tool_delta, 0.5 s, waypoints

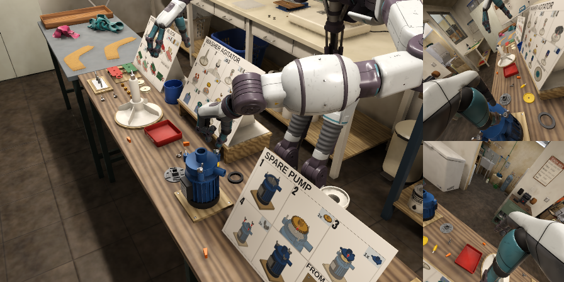R -162 507 1290, 0 100 0, -81 0 -59, 119, tips 21 -13 152, 30 130 154, 6 130 155. L -9 639 879, -7 100 5, 77 9 -63, 8, tips 22 -38 154, 24 -78 155, 9 -54 93. Base. Camera 879, -1 59 81, 100 2 0

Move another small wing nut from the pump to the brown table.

R500499500 L499504536500500492501t500501500m500500500 B500500500
